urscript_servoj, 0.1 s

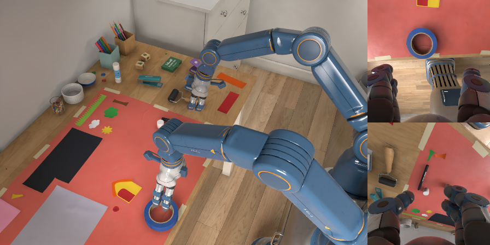R joints -2 43 -5 74 -15 50 -110, 623 -210 920, 23 8 -97, -41 91 -3, 48, tips 0 -36 116, 15 35 117, -15 35 117. L joints -12 36 -9 88 -17 59 104, 526 164 929, 0 0 -100, 0 -100 0, 115, tips 0 72 116, 15 -71 117, -15 -71 117. Torso joints 93. Camera 251 677 1821, 29 -62 -73, -90 -43 1
servoj([-0.0271, 0.7434, -0.0850, 1.2912, -0.2582, 0.8784, -1.9284]) # right
rq_move(147) # right
set_thumb([0.000, -0.036, 0.116]) # right
set_index([0.015, 0.035, 0.117]) # right
set_middle([-0.015, 0.035, 0.117]) # right
servoj([-0.2068, 0.6246, -0.1517, 1.5383, -0.3042, 1.0338, 1.8157]) # left
rq_move(0) # left
set_thumb([0.000, 0.072, 0.116]) # left
set_index([0.015, -0.071, 0.117]) # left
set_middle([-0.015, -0.071, 0.117]) # left
set_torso([0.093])

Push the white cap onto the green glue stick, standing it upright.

servoj([0.0098, 0.8342, -0.0353, 1.1903, -0.2631, 0.8325, -2.0307]) # right
rq_move(168) # right
set_thumb([0.000, -0.027, 0.113]) # right
set_index([0.015, 0.028, 0.115]) # right
set_middle([-0.015, 0.028, 0.115]) # right
servoj([-0.2066, 0.6259, -0.1515, 1.5366, -0.3038, 1.0352, 1.8153]) # left
